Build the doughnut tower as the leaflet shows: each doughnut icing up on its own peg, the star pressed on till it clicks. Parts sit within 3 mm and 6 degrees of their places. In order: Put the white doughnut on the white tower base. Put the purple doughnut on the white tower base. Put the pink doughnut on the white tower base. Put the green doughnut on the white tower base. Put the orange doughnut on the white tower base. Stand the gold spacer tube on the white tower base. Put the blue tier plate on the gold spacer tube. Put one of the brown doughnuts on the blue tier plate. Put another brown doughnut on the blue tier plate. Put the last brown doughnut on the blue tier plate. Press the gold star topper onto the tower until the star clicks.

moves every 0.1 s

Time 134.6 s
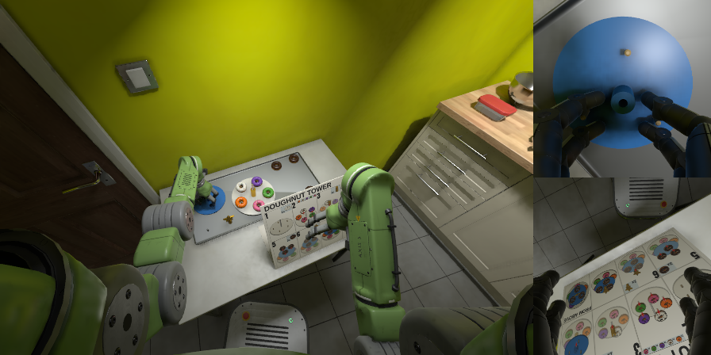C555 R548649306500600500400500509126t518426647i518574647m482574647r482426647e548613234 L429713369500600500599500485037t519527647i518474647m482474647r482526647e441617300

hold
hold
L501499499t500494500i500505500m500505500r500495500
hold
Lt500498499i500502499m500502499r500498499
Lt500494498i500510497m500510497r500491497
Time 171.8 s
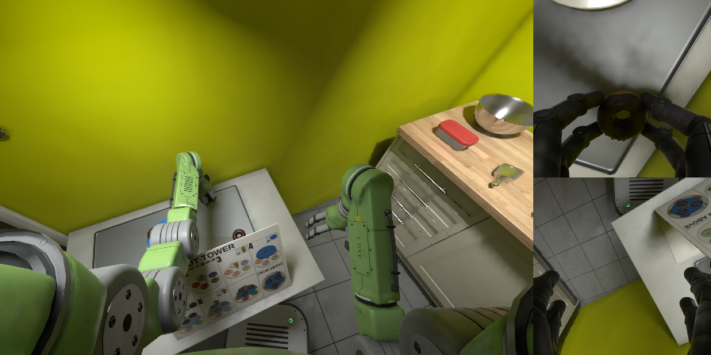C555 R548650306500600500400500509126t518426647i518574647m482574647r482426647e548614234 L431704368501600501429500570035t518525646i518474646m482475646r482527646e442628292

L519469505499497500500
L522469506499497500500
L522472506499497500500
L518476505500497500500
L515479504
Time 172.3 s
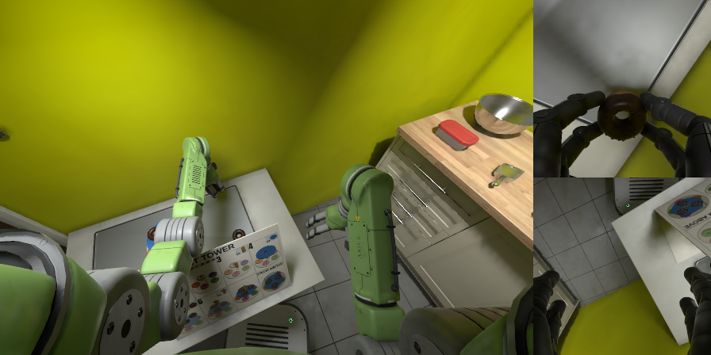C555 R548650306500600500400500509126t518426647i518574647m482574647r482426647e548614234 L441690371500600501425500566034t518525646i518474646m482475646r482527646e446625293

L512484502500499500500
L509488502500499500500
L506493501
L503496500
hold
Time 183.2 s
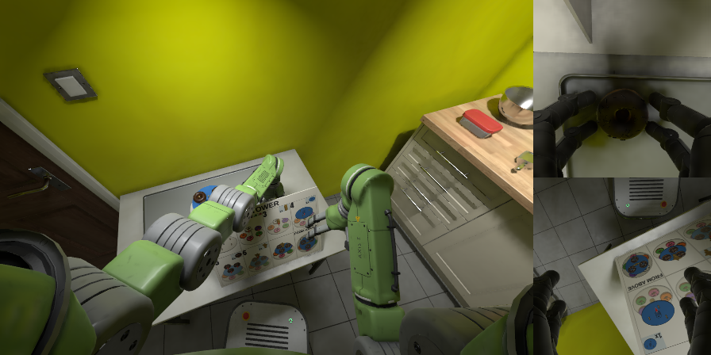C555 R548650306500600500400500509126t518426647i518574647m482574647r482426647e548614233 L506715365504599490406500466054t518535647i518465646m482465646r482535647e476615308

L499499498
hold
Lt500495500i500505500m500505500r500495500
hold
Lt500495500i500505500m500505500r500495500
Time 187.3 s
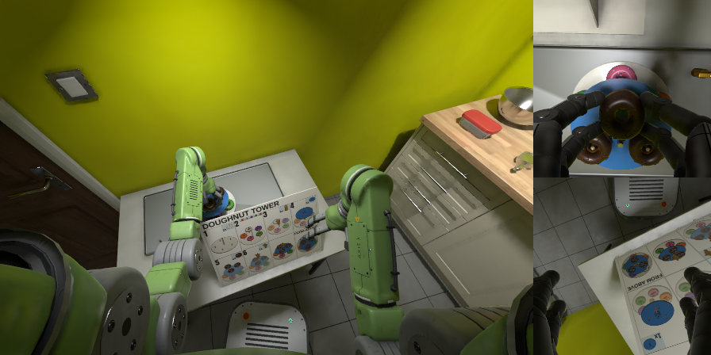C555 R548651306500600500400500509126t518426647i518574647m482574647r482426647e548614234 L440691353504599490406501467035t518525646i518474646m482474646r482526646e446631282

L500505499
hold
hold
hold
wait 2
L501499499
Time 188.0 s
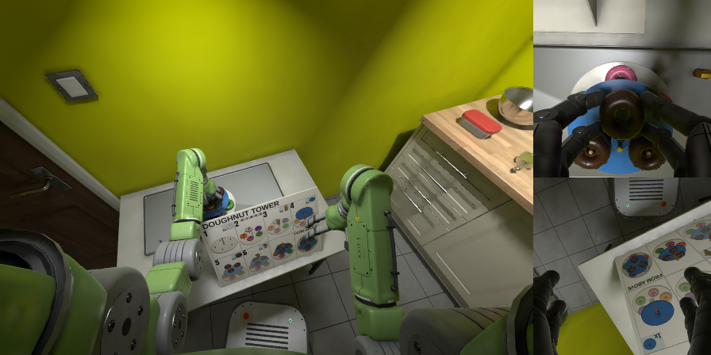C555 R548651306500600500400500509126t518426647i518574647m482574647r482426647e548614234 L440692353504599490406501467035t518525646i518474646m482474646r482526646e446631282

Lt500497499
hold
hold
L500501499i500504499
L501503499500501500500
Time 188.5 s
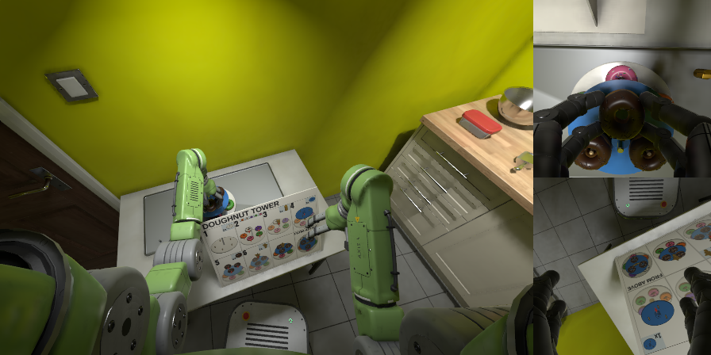C555 R548651306500600500400500509126t518426647i518574647m482574647r482426647e548614234 L440692352504599490406501467034t518525646i518474646m482474646r482526646e446631282

L501505499501501501500
L501506499
L500507499
L500507500
L500508499
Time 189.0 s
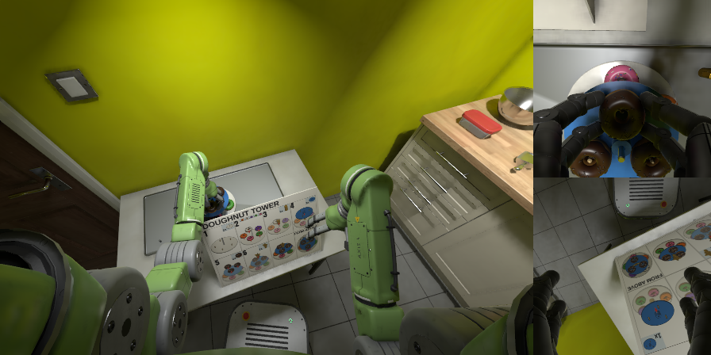C555 R548651306500600500400500509126t518426647i518574647m482574647r482426647e548614234 L441696353503600491405500468034t518525646i518474646m482474646r482526646e446632281

L500507499
L500506499
L500504499
L500503499
L500502499
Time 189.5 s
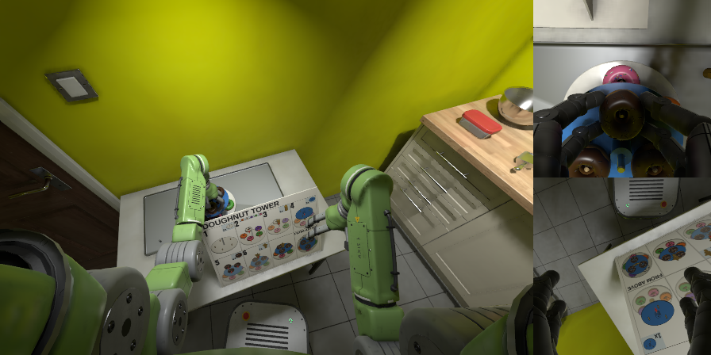C555 R548651306500600500400500509126t518426647i518574647m482574647r482426647e548614234 L441699353503600491405500468034t518525646i518475646m482474646r482526646e446633281

hold
Lt500498500i500503500r500498500
Lt500499500i500501500m500501500r500499500
Lt500501500i500499500m500499500r500501500
Lt500501500i500498500m500498500r500502500
Lt500502500i500498500m500497500r500503500
Lt500503500i500497500m500497500r500503500
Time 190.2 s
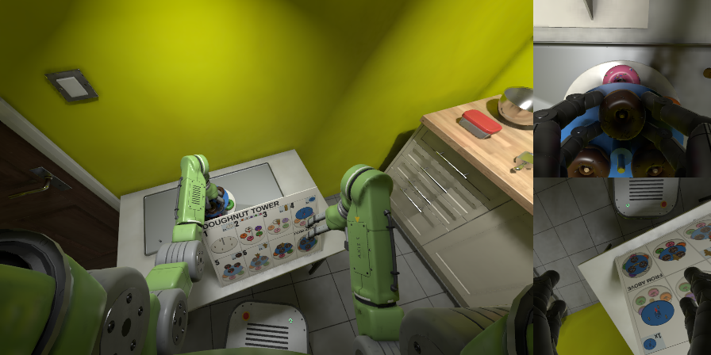C555 R548651306500600500400500509126t518426647i518574647m482574647r482426647e548614234 L440699353503600491405500468038t518527646i518472646m482473646r482527646e446633281

Lt500506500i500494500m500493500r500507500
Lt500508500i500493500m500489501r500511501
Li500494500m500489501r500511501
Lm500490501r500510501
hold
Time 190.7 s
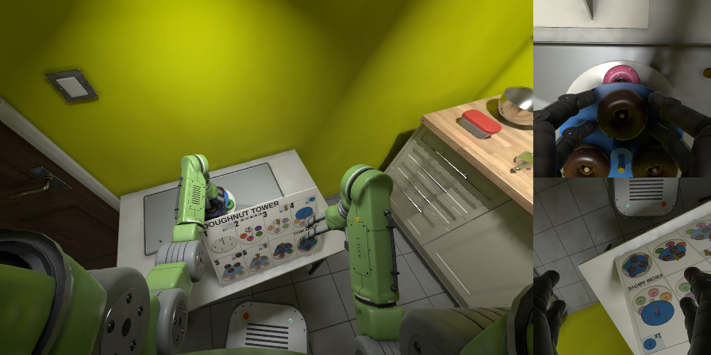C555 R548651306500600500400500509126t518426647i518574647m482574647r482426647e548614234 L440699353503600492405500468054t518535646i518465646m482462646r482538646e446633281

Lt500501500r500505500
hold
Lr500502500
Lm500499500r500501500
L500500499r500500501
L500497499499500500500m500500501r500499500
L500492499r500498500
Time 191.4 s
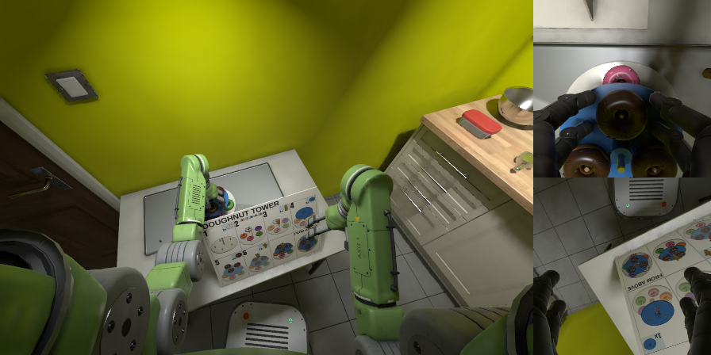C555 R548651306500600500400500509126t518426647i518574647m482574647r482426647e548614234 L440698353503600491405500468055t518536646i518465646m482460647r482540647e446633281

L500485500m500503500r500497500
L500481499500501500500
L497480497500503500500t500498500i500503500m500503499r500497500
L493481496500507500500t500496500i500506500m500505500r500495500
L488483495501512499500t500499500i500501500m500502500r500498500
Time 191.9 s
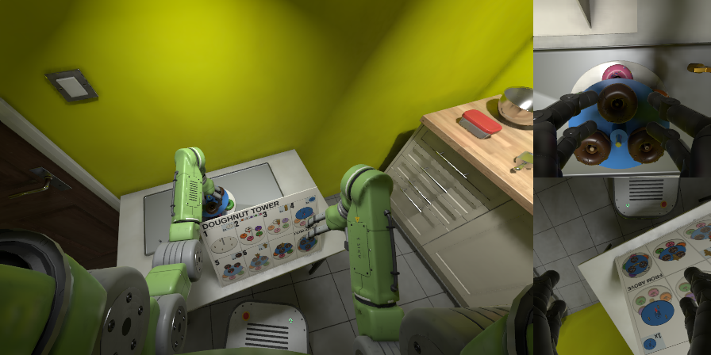C555 R548651306500600500400500509126t518426647i518574647m482574647r482426647e548614234 L438689352502600491403500475049t518533646i518468646m482465647r482535647e446631281

L486487493502515499500m500502500r500499500
L486492492503517499500
L488496491503517499500t500499500m500501500r500499500
L490499491503517499500t500499500
L492500491503517499500t500500501
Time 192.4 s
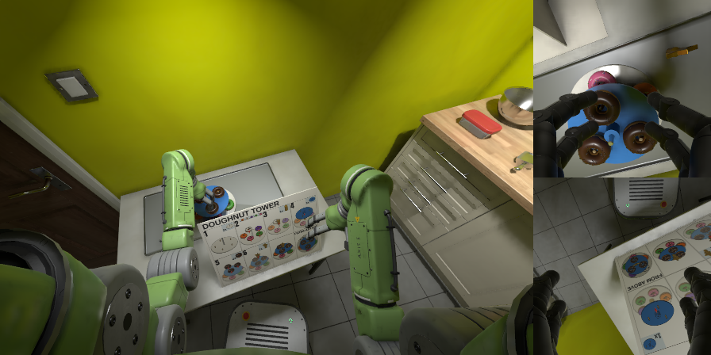C555 R548651306500600500400500509126t518426647i518574647m482574647r482426647e548614234 L432686348503600496400503505051t518533646i518466646m482466647r482534647e445631276

L492500491503517499500t500496499i500506499m500506499r500494499
L491500490503518499500t500498500i500502500m500502500r500498500
L491500490503518499500t500496500i500504500m500504500r500496500
L491500490503517499500t500500501i500500501m500500501r500500501
L491500491503517499500t500501500i500499500
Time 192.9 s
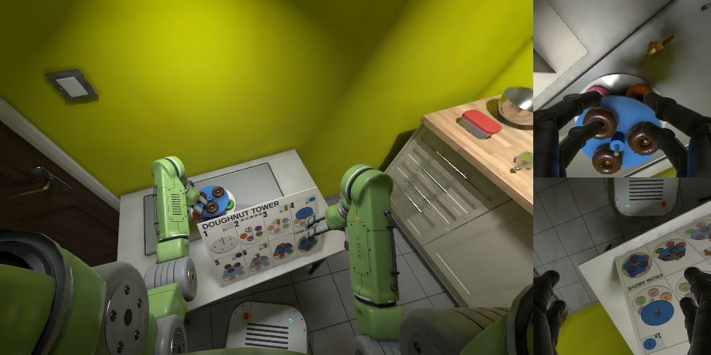C555 R548651306500600500400500509126t518426647i518574647m482574647r482426647e548614234 L428687344504600500407504536045t518530647i518470646m482470647r482531647e444632270

L491500490503517498500t500501500i500499500
L491500490503517498500
L492501490503517499500m500501500r500499500
L491500491503517499500t500499500i500501501
L491500490503517499500t500498500i500502501m500502500r500498500
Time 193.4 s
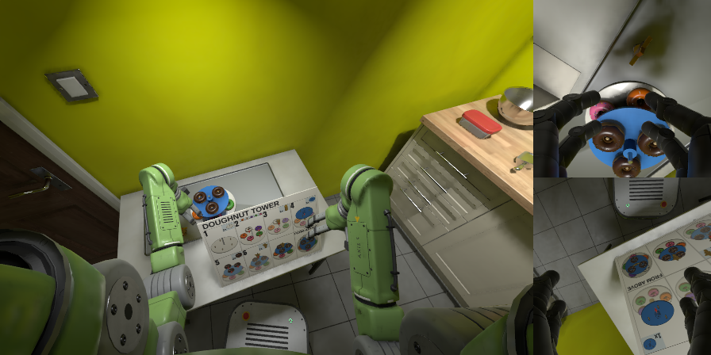C555 R548651306500600500400500509126t518426647i518574647m482574647r482426647e548614234 L423687340508600504422504563045t518531647i518469647m482470647r482530647e444632265

L491500490503517499500t500496499i500505499m500506498r500494498
L492500490503517499500t500498500i500502500m500502500r500498500
L491499491504517498500
L491501491503517498500m500499500r500501500
L490505491503517498500t500499500i500501500
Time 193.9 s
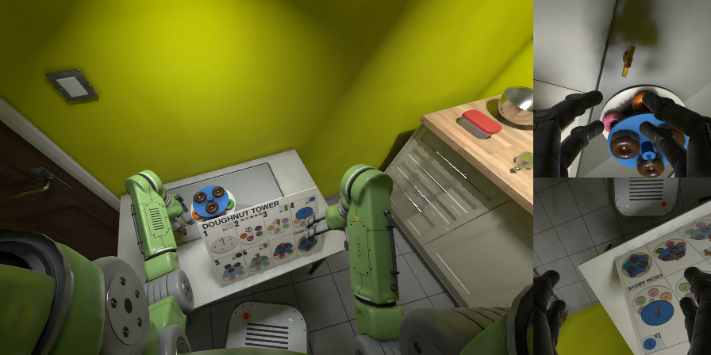C555 R548651306500600500400500509126t518426647i518574647m482574647r482426647e548614234 L418688335513599506446502584041t518528647i518472647m482472646r482528647e443632262

L491511492502517498500m500501500r500499500
L492515494502515498500t500496499i500506498m500506499r500494499
L492516496501512499500t500498500i500502500m500502500r500498500
L494514497501509499500t500497499i500505499m500504499r500496499
L495510498501507499500t500501501i500499501m500498501r500502501
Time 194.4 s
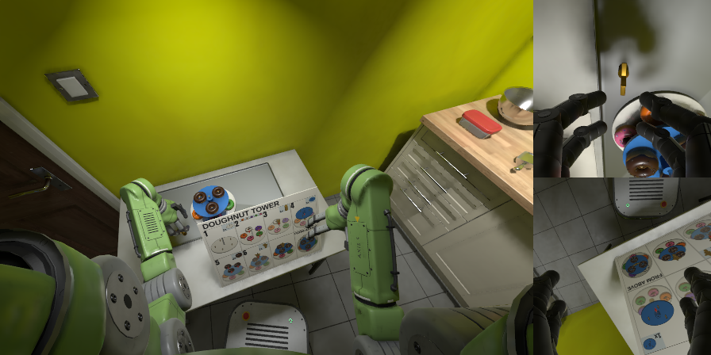C555 R548651306500600500400500509126t518426647i518574647m482574647r482426647e548614234 L414695333517598505466501594032t518525646i518476646m482476646r482524646e442632263

L498505498
hold
hold
hold
L500502499t500498500i500501500m500501500r500499500
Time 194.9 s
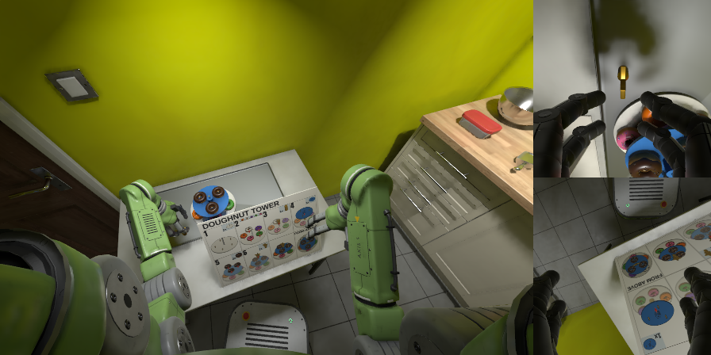C555 R548651306500600500400500509126t518426647i518574647m482574647r482426647e548614234 L414696333518598505468501595036t518526647i518475647m482474647r482526647e441633263

L501505500t500496500i500503500m500503500r500496500
L501507500t500496499i500506499m500506499r500494499
L502509499501499500500i500502500m500502500r500498500
L501512499t500498499i500502499m500502499r500498499
L501513499t500496499i500504499m500504499r500495499
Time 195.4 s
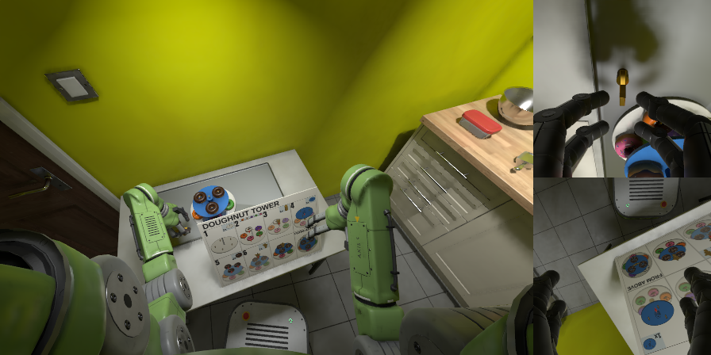C555 R548651306500600500400500509126t518426647i518574647m482574647r482426647e548614234 L414701333518598506467500595026t518521646i518479646m482478646r482521646e441634263

L501513499t500497500i500503500m500503500r500497500
L500512499i500504499m500504499r500496499
L501511499t500500501i500500501m500500501r500500501
L501508499i500501500m500501500r500499500
L500506499t500497499i500504499m500504499r500496499
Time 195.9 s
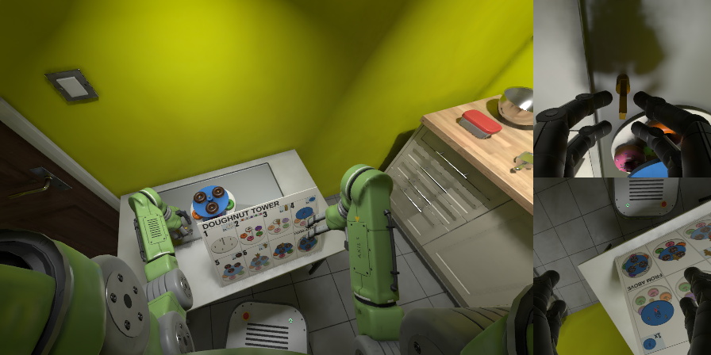C555 R548651306500600500400500509126t518426647i518574647m482574647r482426647e548614234 L415707333518598506467500595021t518519647i518482646m482481646r482518646e441635263

L500504499t500499500i500500501m500501500r500499500
Lt500497499i500504499m500504499r500496499
Lt500500501i500499501m500500501r500501501
Lt500498500i500503499m500503500r500497500
Lt500500501i500498501m500499501r500502501
Lt500498500i500501500m500501500r500499500
Lt500498499i500503499m500503499r500497499
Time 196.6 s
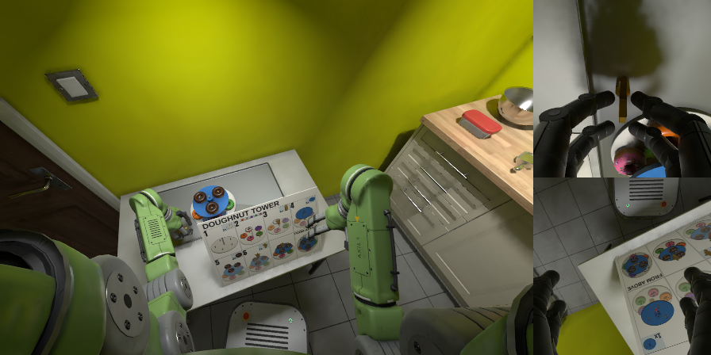C555 R548651306500600500400500509126t518426647i518574647m482574647r482426647e548614234 L415708333518598506467500594016t518516647i518484646m482485646r482516646e441636263

Lt500490496i500514495m500514495r500485495
Lt500499500i500501500m500501500r500499500
Lt500494498i500509497m500509497r500491497
Lt500490495i500514493m500512494r500488494
Lt500487494i500517491m500516492r500484492
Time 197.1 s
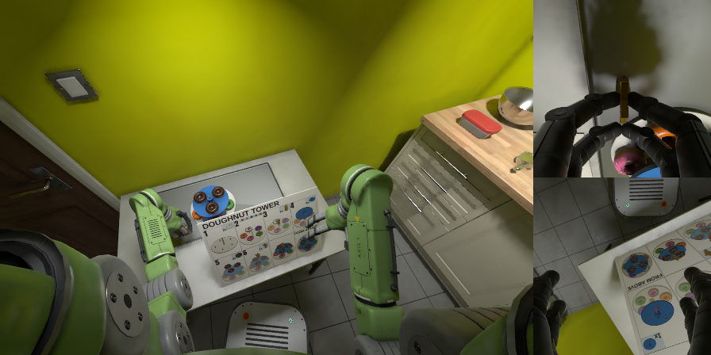C555 R548651306500600500400500509126t518426647i518574647m482574647r482426647e548614234 L415708333518598506467500594002t518510645i518492644m482494643r482506643e441636263

Lt500480490i500526484m500524485r500476485
Lt500479488i500529482m500527483r500473483
L500498500t500478488i500531481m500528482r500472482
L500496499
L500494499
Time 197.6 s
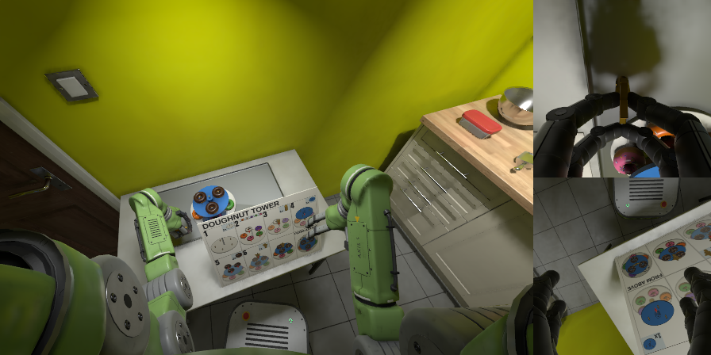C555 R548651306500600500400500509126t518426647i518574647m482574647r482426647e548614234 L415707333518598506467500595001t518509644i518492644m482495643r482505643e441635263

L500493499t500478487i500531480
L500491500
L500490499
L501490499
L501490499
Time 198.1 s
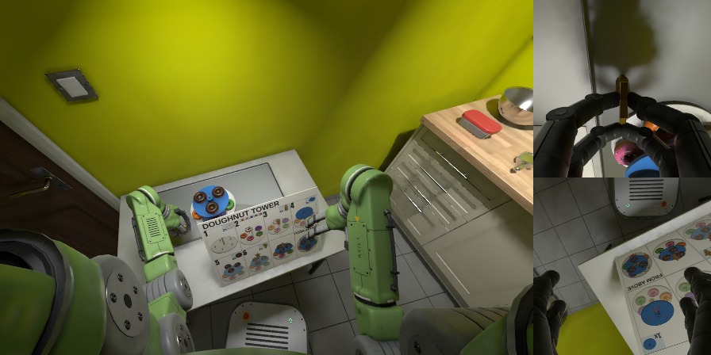C555 R548651306500600500400500509126t518426647i518574647m482574647r482426647e548614234 L414703333518598506467500594000t518509644i518492644m482495643r482505643e442635263

L500491499
L500493498
L500496499
hold
hold
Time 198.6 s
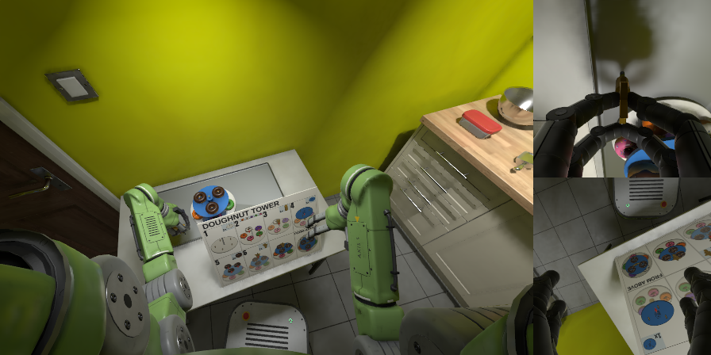C555 R548651306500600500400500509126t518426647i518574647m482574647r482426647e548614234 L414701333518598506467500594000t518509644i518492644m482495643r482505643e442634263

L501499499
L501498499
L501495499
L501491500e500494500
L502487501
L503483501
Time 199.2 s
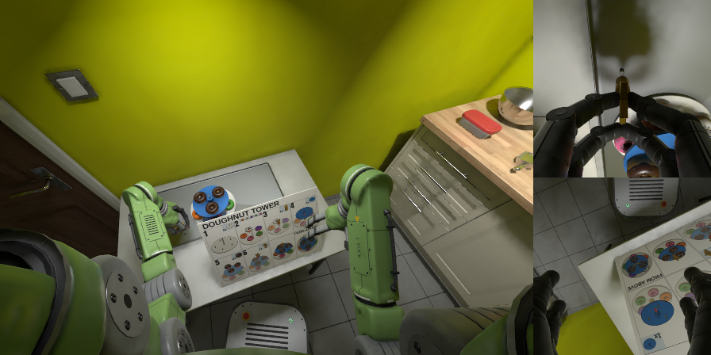C555 R548651306500600500400500509126t518426647i518574647m482574647r482426647e548614234 L415698334518598506467500594000t518509644i518492644m482495643r482505643e442632263

L503478502
L504474503
L507474506
L510477510
L513481515500500500500
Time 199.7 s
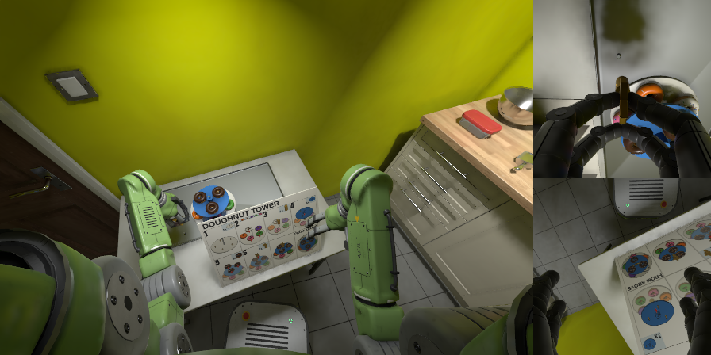C555 R548651306500600500400500509126t518426647i518574647m482574647r482426647e548614234 L418686337517598506467500594000t518509644i518492644m482495643r482505643e442629264

L517485519
L519488521501500500500
L520490523
L521490523501500500500
L520490523
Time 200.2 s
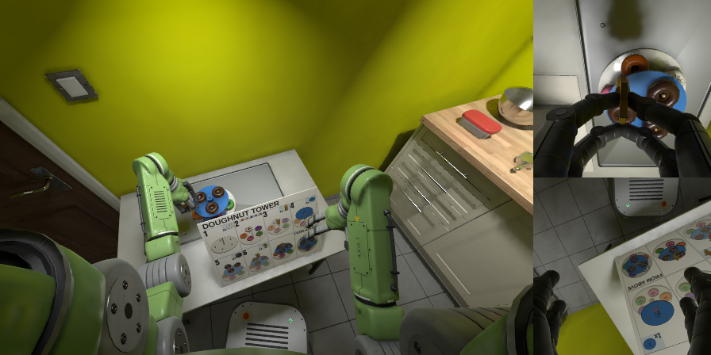C555 R548651306500600500400500509126t518426647i518574647m482574647r482426647e548614234 L427680348517598507467499594000t518509644i518492644m482495643r482505643e442627271

L520493521501499500500
L519496520
L517498519501500500500
L515499517
L514500515
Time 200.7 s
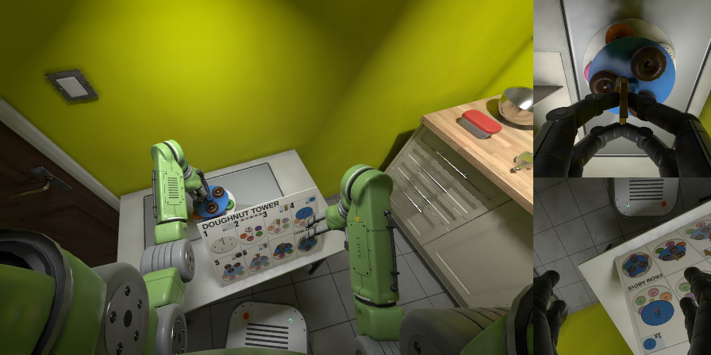C555 R548651306500600500400500509126t518426647i518574647m482574647r482426647e548614234 L437678359516598508467498594000t518509644i518492644m482495643r482505643e443626279

L512501513
L509502510
L507503507
L505503504
L503503502
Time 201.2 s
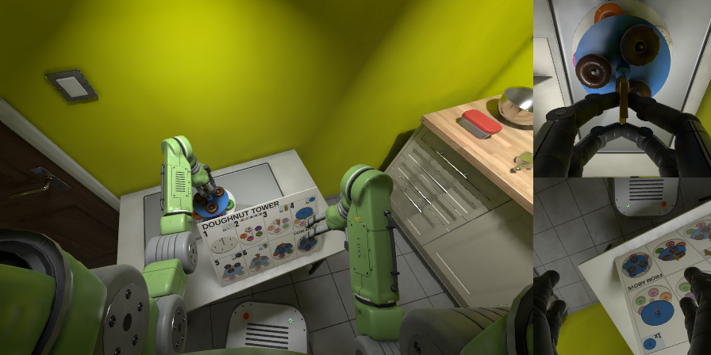C555 R548651306500600500400500509126t518426647i518574647m482574647r482426647e548614234 L441679364517598508467498594000t518509644i518492644m482495643r482505643e444625283

L502502500501500500500
L501500500
hold
hold
L500500500
L499502501499499500500
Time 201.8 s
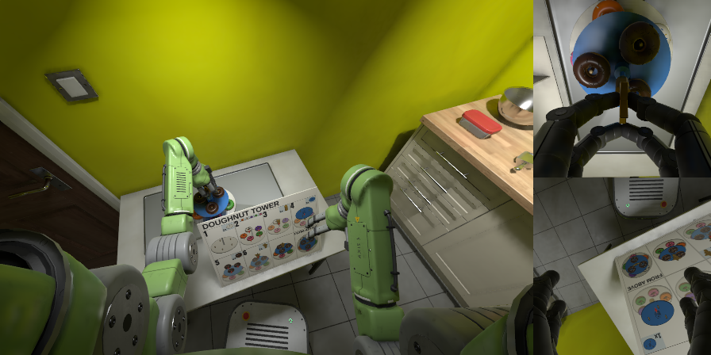C555 R548651306500600500400500509126t518426647i518574647m482574647r482426647e548614234 L442680365517598509467497594000t518509644i518492644m482495643r482505643e444626284

L499503500
L500503499
L500503498
L500502499
L500501499
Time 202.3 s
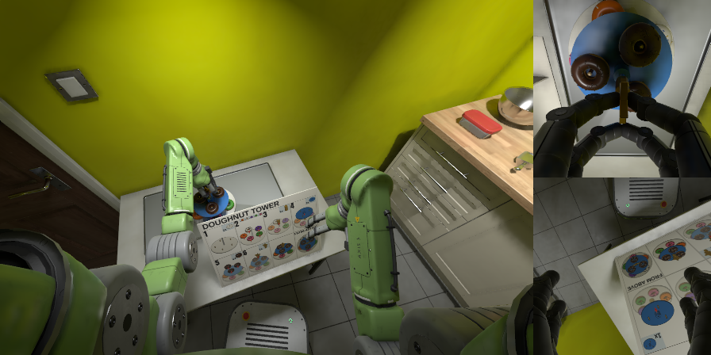C555 R548651306500600500400500509126t518426647i518574647m482574647r482426647e548614234 L441682365517598508466498594000t518509644i518492644m482495643r482505643e444626284

hold
hold
L500500499
L500501499
L501501499
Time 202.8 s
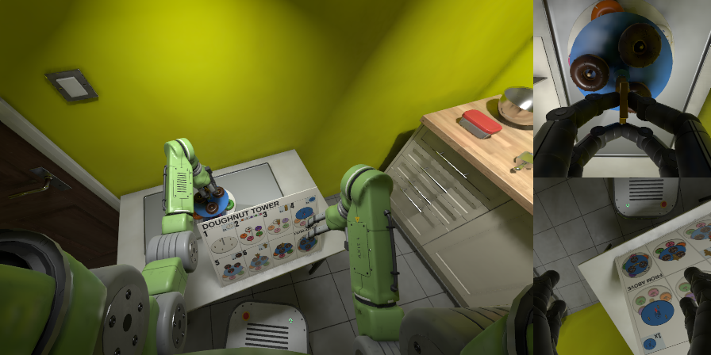C555 R548651306500600500400500509126t518426647i518574647m482574647r482426647e548614234 L441683365516598508466498594000t518509644i518492644m482495643r482505643e444626284

L501501499
L500502499
L500502499
L500502499
L501502499501500499500
